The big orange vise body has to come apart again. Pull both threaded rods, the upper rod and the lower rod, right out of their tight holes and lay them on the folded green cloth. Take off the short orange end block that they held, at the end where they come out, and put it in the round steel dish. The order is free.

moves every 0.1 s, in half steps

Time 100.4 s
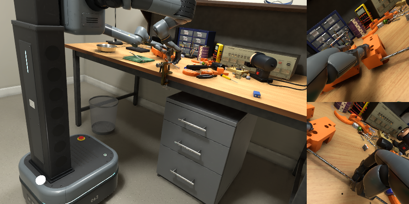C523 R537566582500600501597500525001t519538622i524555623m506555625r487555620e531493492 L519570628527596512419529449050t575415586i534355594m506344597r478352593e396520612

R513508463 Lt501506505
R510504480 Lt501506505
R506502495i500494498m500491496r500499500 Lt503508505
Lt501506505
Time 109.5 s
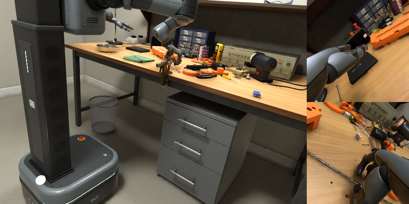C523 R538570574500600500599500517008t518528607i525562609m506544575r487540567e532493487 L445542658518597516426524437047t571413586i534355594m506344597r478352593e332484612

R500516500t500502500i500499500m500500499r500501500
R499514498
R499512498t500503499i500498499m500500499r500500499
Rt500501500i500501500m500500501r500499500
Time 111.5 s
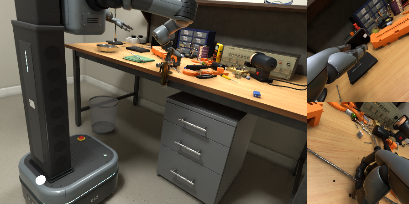C523 R538573574500600500599500517000t517537607i525554608m506544570r487540562e531495488 L445542658518597516426524437047t571413586i534355594m506344597r478352593e332484612

R499500498m500500497r500501498
R499496498498504501500t501503499i500497499
R499492498500512500500m500500498
R500486500500516500500r500501499
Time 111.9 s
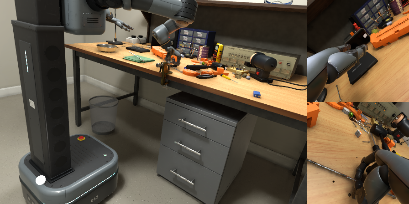C523 R538572574500600500599500511000t518537607i524553609m506544568r487541560e531495488 L445542658518597516426524437047t571413586i534355594m506344597r478352593e332484612

R500482500499516498500t500504499i499496498m500500498r500501498
R500482500499516498500m500500497r500501498
R500482500500514500500r500501498
R500482500500510500500m500501498r500501498
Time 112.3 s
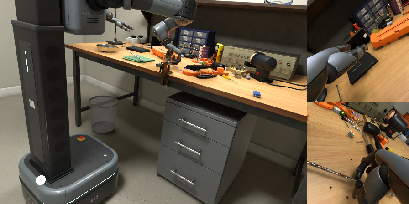C523 R538568574500600500600500500000t517538607i524553609m506544565r487542558e531494490 L445542658518597516426524437047t571413586i534355594m506344597r478352593e332484612

R500482500500506500500i500495497
R498480501
R500482500
R500488500
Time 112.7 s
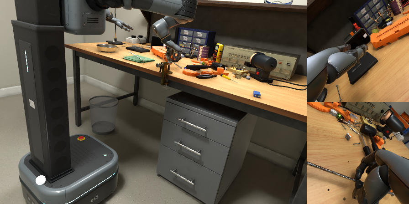C523 R538565574500600500600500498000t517537607i524553609m506545564r486543557e531493491 L445542658518597516426524437047t571413586i534355594m506344597r478352593e332484612

hold
hold
hold
R483492508500498500500
R465482516500496500500
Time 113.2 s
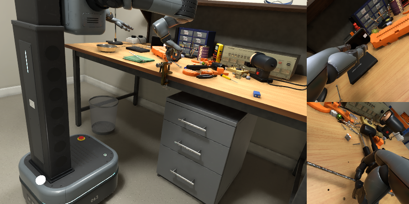C523 R536564575500600500600500499000t517537607i524553609m506545564r486543557e531493491 L445542658518597516426524437047t571413586i534355594m506344597r478352593e332484612

R452480526500496500500
R445484533500496500500
R439490543500494500500
R437496547500492500500
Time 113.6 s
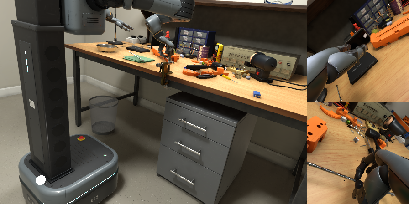C523 R525560582500600500600500503000t517537607i524553609m506545564r486543557e530493499 L445542658518597516426524437047t571413586i534355594m506344597r478352593e332484612

R435498551500492500500
R434498549500494500500
R433500550500494500500e474520559
R437500549500492500500
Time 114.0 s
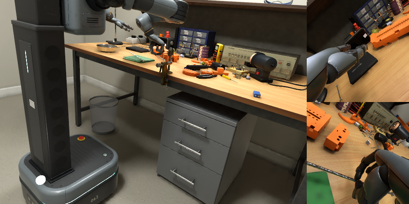C523 R510560593500600500600500508000t517537607i524553609m506545564r486543557e525497513 L445542658518597516426524437047t571413586i534355594m506344597r478352593e332484612

R442502546500494500500
R447504542500496500500e469498555
R451508539e469488553
R456510538
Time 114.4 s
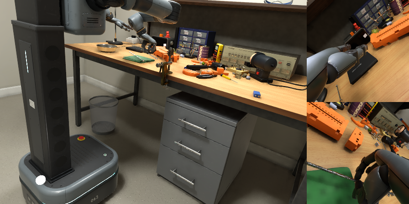C523 R499561603500600499599500511000t517537607i524553609m506545564r486543557e518497525 L445542658518597516426524437047t571413586i534355594m506344597r478352593e332484612

R459512535
R461512534
R470514527
R480518517
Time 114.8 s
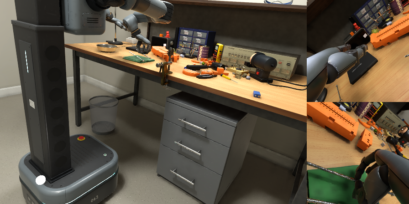C523 R490564610500600499599500511000t517537607i524553609m506545564r486543557e511498533 L445542658518597516426524437047t571413586i534355594m506344597r478352593e332484612

R490520510
R497520502
hold
R499504498
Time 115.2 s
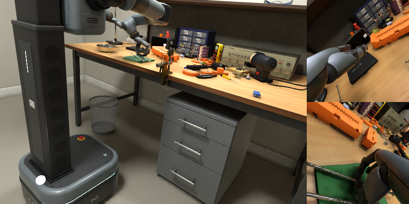C523 R489568611500600499599500511000t517538607i524553609m506545564r486543557e509500535 L445542658518597516426524437047t571413586i534355594m506344597r478352593e332484612

hold
R500500500
hold
Lt506511507i500501501m500501501
Lt507548524i500504504m500505505r500502502
Lt481589531i499510509m500515509r501508507
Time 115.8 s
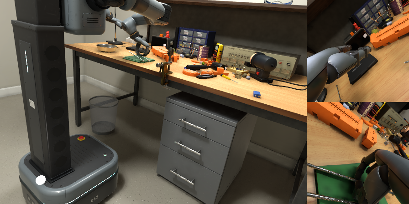C523 R489568611500600500599500511000t517538607i524553609m506545564r486543557e509500534 L445542658518597516426524437060t578428596i533358598m506346599r478353593e332484612

Lt448603515i499511508m500521508r501510508
Lt443576497m500514503r501513507
Lt465539488i500505502r501509504
Lt487516490m500504500
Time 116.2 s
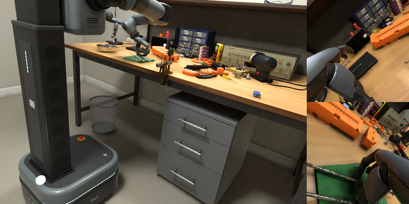C523 R489568611500600500599500511000t517538607i524553609m506545564r486543557e509500534 L445542658518597516426524437096t524531611i532369606m506365607r479368603e332484612

Lt493506495i500501500
hold
R500502500
R500504500t501503499
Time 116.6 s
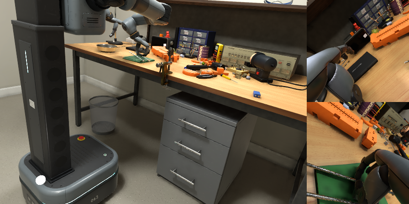C523 R489568611500600500599500511000t517538607i524553609m506545564r486543557e509500534 L445542658518597516426524437096t517536607i532370606m506369607r479369604e332484612

Rt501501500i500499499
Rt500499500i500501500
Rt500498500i500502500
Rt500499500i500501500
Rt500499500
Rt500496500i500504501
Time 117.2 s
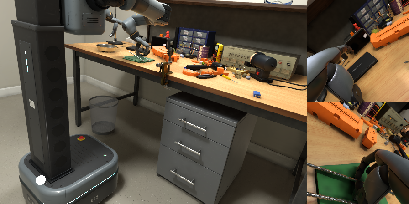C523 R489568611500600500599500511000t517536607i525554608m506545564r486543557e509500534 L445542658518597516426524437096t517536607i532370606m506369607r479369604e332484612

Ri500505501
Rt500496500i500506501
Rt500497501
R500500500t500497501i500506502m500500501
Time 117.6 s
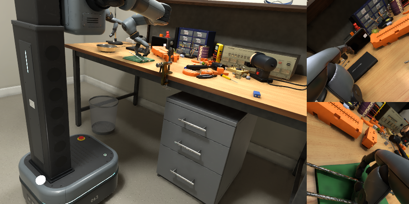C523 R489568611500600500599500511003t517532607i525558608m506545564r486543557e509500535 L445542658518597516426524437096t517536607i532370606m506369607r479369604e332484612

Rt500497501i500507502m500499505r500498504
R500498500t500496501i500507501m500500506r500498506 L500500500
R502494499i501506501m500500506r500498507
R503488500i500505500m500500505r500499505 L503500498i500500501r500501501
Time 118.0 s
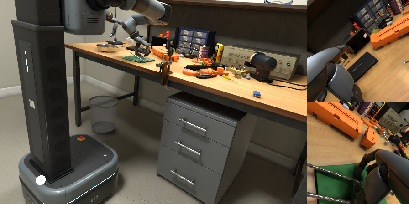C523 R489567611500600499599500511010t517528608i526566609m506545571r487540564e509500534 L445542658518597516426524437096t517536607i532370606m506369607r479369604e332484612

R501472502t500501500i500500499m500499504r500500504 L523502490501502502500
R504456499t501500500i500498500m500499503 L545504484500506503500t500499500r500502501
R520446490m500500502 L568508474499510506500i500502501m500502501r500501501
R537444480 L586510468500512507500t500499501i500503502m500503503r500502502
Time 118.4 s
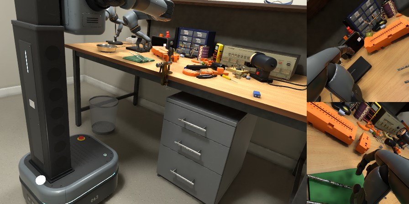C523 R492558610500600500599500511010t518528608i526565609m506544575r487541567e512495533 L456543654516598515422522441096t517534608i532371607m506370608r480371605e339489616

R557444465i500499500e543474453 L597508463502514506500t499498502i500503502m500501501e579538533
R570444453t500499500i500501500 L599508462502514506500t500499501i500502502m500502502r500502502e586532528
R574450445 L597508460502514506500t500498501i500501500m500501500e590528523
R574454442t499497500i500503500 L597510460500514507500t500495503i500502501m500502501r500502502e593522518
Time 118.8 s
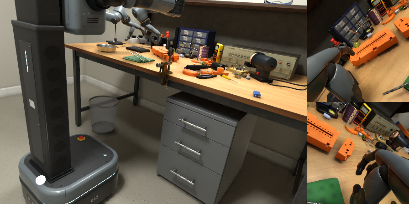C523 R507546599500600500599500511011t518527608i526566609m506544575r487541567e522489521 L478545645512598514415518450096t517533609i531374609m506372610r480373607e357497622

R575462437t500494500i501505500 L597510463500512507500t500499500i500499500m500501500
R574468435t500498500i500502500 L595508464502512506500t500498501i500501501r500502502
R573474431t500494501i501506500 L596508461502514506500t500501500i500500501m500501502r500502501
R573474431t500498500i500502500 L599508462502514506500t500499501m500499500r500502501
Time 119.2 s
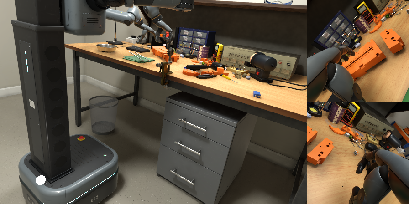C523 R523539585500600500599500511019t517522608i526571609m506544575r487541567e530483502 L499547637508599514410513459096t517531611i531374610m506373611r480375609e379500624

R573476431t500492501i501507500 L597508463502514506500t500496503i500502502m500501501r500502501
R573476428t500498499i500502499 L597510463502514506500t500499503i499504503m500505503r500502502e600494478
R573476428t500494501i501506501 L597508463502514506500t500499501i500502501m500501501
R572474429t500498499i500502500 L594508462502512506500t500502500i500503502m500501501r500502501
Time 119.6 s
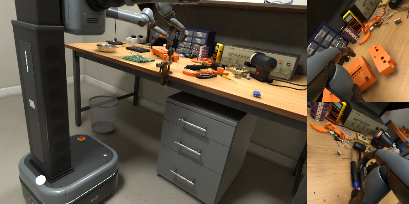C523 R539534569500600500599500511027t517516609i527576610m506544575r487541567e532477481 L520549629503599514405507469096t517529613i531377612m506375613r480377611e401500619

R569476431t500493505i501507505 L591508465501512504500t500499501i500501501r500502501
R565478437t500496504i500503502 L586508468501512504500t500497502i500502502m500501501
R551484452t500493508i501507508 L566506475500510503500t500501500i500502501m500502501
R533488468t500491510i501509512 L544504482501506502500t499500500m500501500
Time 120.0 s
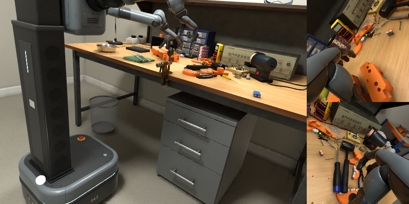C523 R552530557500600500599500511038t517509615i527584617m506544575r487541567e529472466 L536551622500599514403503477096t517528614i531380614m506376613r481379612e421498607

R515492484t500489510i501511511 L521500494t499496502i500503501m500501500
Lt500499501i500499500m500499500
Ri500503501 Lt500497502i500501501m500500501
Lt500495503i500503502m500502501
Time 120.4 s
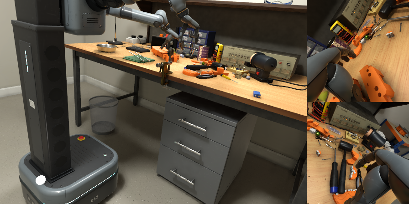C523 R553529555500600499599500511052t517500624i528593625m506544575r487541567e528471464 L538551622500599515403503477096t517525616i531381615m506376614r481379612e424498604

Rt500498500 L500504500t500501499i500501500m500502501r500501501
L500516497t500502499i500501500m500501500
R500500500t500499500 L498530494t500497501i500502501m500501501r500502502
L495536494t500499500i500500501m500504503
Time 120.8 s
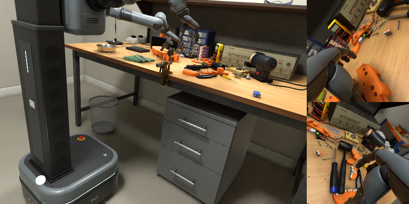C523 R553529555500600499599500511054t517498624i528594625m506544575r487541567e528471464 L538556621500599515403503477096t517523617i530383616m506378615r481381614e424500604

L496536495499500498500t500498501i500499500m500500501r500503502
L498530497t500502499i500499500m500500501r500503502
L499524498t500499500i500501501m500502502e502504496
L500512500t500494503i500504502m500503501
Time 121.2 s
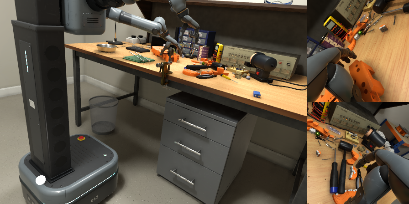C523 R553529555500600499599500511054t517498624i528594625m506544575r487541567e528471464 L537562621501599514403504477096t517523617i530383617m506380617r481384616e424503603

Lt500500499i500502501m500502501
Lt500499500i500502501m500501500
L500500500t500493502i500504502m500502501r500504502
Lt500499500i500503502m500504503r501506503
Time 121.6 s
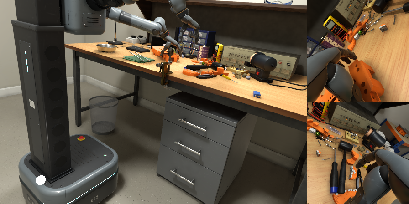C523 R553529555500600499599500511054t517498624i528594625m506544575r487541567e528471464 L537562621501599514403504477096t517518619i530387619m506383618r481386617e424503603

Lt500498501i500503502
Lt500498501i500502502m500504503r500504503
Li500503502m500504503r500504502
Lt500497502i499505503m500505503r500504502
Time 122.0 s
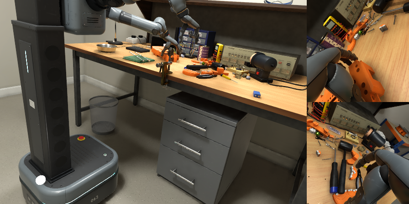C523 R553529555500600499599500511054t517498624i528594625m506544575r487541567e528471464 L537562621501599514403504477096t517516620i530389621m506388622r482392620e424503603

Lt500498502i499506503m500505503r500505501
Li500501500m500505502
Lt500501499m500505501r501506500
Lt500498500i500503501m500501500r500502500
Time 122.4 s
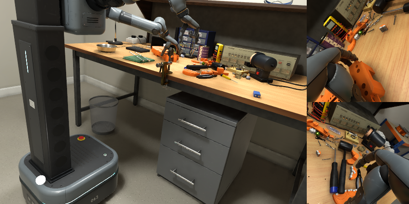C523 R553529555500600499599500511054t517498624i528594625m506544575r487541567e528471464 L537562621501599514403504477096t517517620i529391621m506392624r482398621e424503603

Lt500486504i499508503m500503500r500501500
Lt500477506i499512504m500505501
Lt501472506i499514504m500508501
hold
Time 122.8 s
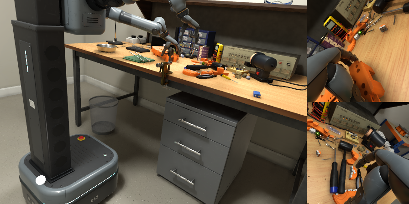C523 R553529555500600500599500511054t517498624i528594625m506544575r487541567e528471464 L537561620501599514403504477096t516514621i529391622m506392624r482398621e424503603

L500502500t502474505i499515504
L500500500
L502484496
L502462493
L501436494
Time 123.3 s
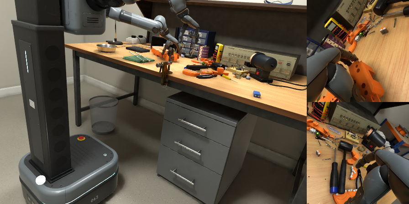C523 R553529556500600499599500511054t517498624i528594625m506544575r487541567e528471464 L538558620501599514403504477096t516513621i529391622m506392624r482398621e423501604

L490424497
L460436507500498500500
L426462521498494501500t503476505m500510502e429486558
L404484529498494501500e408492561
